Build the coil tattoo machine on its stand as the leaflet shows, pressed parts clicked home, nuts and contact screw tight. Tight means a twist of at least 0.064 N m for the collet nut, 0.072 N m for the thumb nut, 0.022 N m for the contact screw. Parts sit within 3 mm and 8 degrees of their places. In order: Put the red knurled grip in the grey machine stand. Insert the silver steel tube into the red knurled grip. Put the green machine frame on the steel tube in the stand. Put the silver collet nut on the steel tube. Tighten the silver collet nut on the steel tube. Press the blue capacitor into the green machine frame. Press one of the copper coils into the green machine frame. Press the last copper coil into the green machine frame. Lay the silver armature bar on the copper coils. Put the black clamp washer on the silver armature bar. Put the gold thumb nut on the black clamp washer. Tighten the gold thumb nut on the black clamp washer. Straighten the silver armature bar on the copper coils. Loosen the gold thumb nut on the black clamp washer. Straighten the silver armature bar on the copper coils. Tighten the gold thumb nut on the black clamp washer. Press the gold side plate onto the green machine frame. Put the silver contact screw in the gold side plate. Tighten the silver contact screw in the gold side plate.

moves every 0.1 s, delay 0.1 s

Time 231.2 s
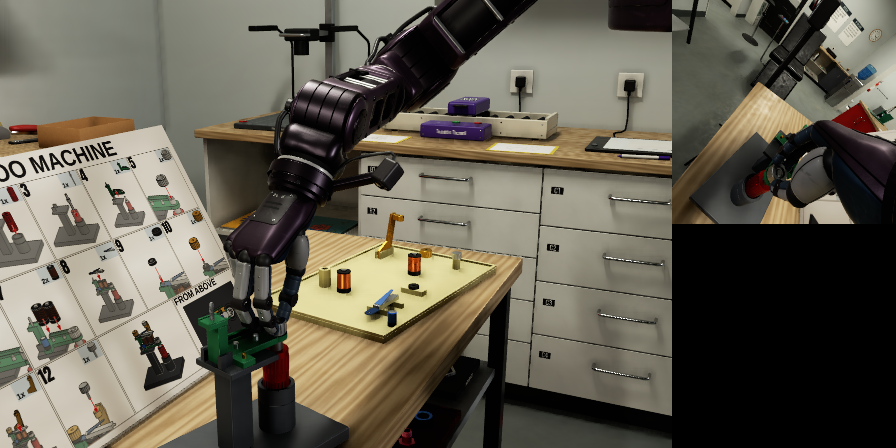C515 R487570409499600500438499422014t509527604i520553605m505554605r492535548l482534543e527518490

R501498498501491500500t500498500i500502500m500502500
R502496498500468500500t500496500i500504500m500505500
R500497500500452499500t501490500i500510499m500510500r500500502l500500501
R499501500500449499500t503490500m500508500r500499504l499500503
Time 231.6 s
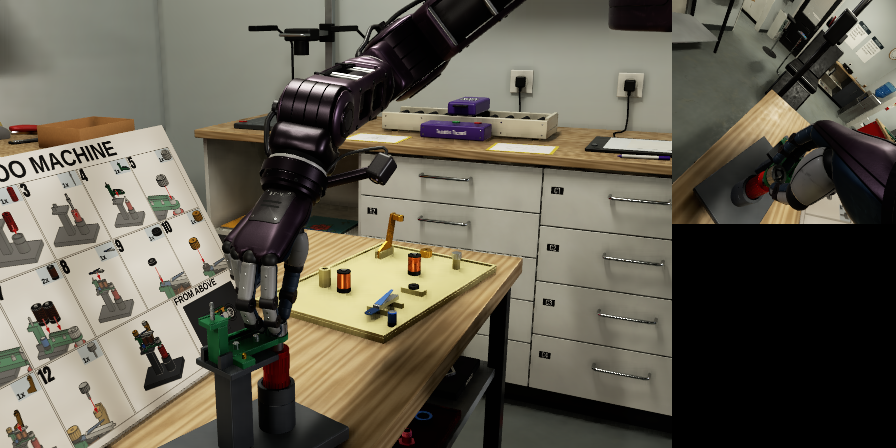C515 R488569410499600501468500405024t509522604i520557605m505559605r492535549l482534544e521511490

R499502499499454500500t504504501i500495500m500496500r500499506l500499507
R501501498499471500500t503506500i499494500m500490500e490492487
Ri499493500e495496494
Rt500505500i499496500l500500501
